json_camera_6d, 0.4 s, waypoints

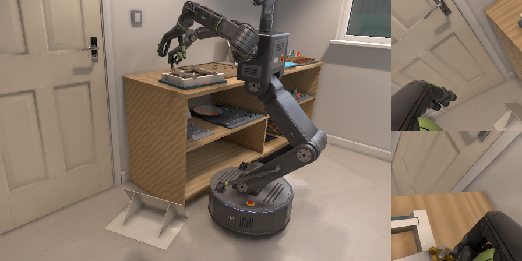R -139 -406 1939, -4 93 36, -100 -6 5, 0, tips 21 44 80, 16 57 127, 6 44 75, -10 40 66, -22 38 60. L -101 -349 1407, -3 93 37, 83 23 -50, 96, tips 15 12 123, 21 -106 124, 4 -106 125, -13 -107 122, -28 -104 102. Base. Camera 1254, 3 -93 -37
{"right": {"position": [-0.139, -0.406, 1.939], "rotation": [-0.068, 0.358, -0.931, -0.997, -0.060, 0.050], "gripper": 0.000, "thumb": [0.021, 0.044, 0.080], "index": [0.016, 0.057, 0.127], "middle": [0.006, 0.044, 0.075], "ring": [-0.010, 0.040, 0.066], "little": [-0.022, 0.038, 0.060]}, "left": {"position": [-0.101, -0.349, 1.407], "rotation": [0.551, -0.288, 0.783, 0.834, 0.227, -0.503], "gripper": 0.096, "thumb": [0.015, 0.012, 0.123], "index": [0.021, -0.106, 0.124], "middle": [0.004, -0.106, 0.125], "ring": [-0.013, -0.107, 0.122], "little": [-0.028, -0.104, 0.102]}, "base": [0.000, 0.000, 0.000]}

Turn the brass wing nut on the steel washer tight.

{"right": {"position": [-0.144, -0.416, 1.935], "rotation": [-0.071, 0.360, -0.930, -0.997, -0.056, 0.054], "gripper": 0.000, "thumb": [0.021, 0.044, 0.080], "index": [0.016, 0.054, 0.126], "middle": [0.006, 0.043, 0.075], "ring": [-0.010, 0.040, 0.066], "little": [-0.022, 0.038, 0.061]}, "left": {"position": [-0.101, -0.349, 1.407], "rotation": [0.551, -0.287, 0.784, 0.834, 0.229, -0.502], "gripper": 0.096, "thumb": [0.015, 0.012, 0.123], "index": [0.021, -0.106, 0.124], "middle": [0.004, -0.106, 0.125], "ring": [-0.013, -0.107, 0.122], "little": [-0.028, -0.104, 0.102]}, "base": [0.000, 0.000, -0.001]}
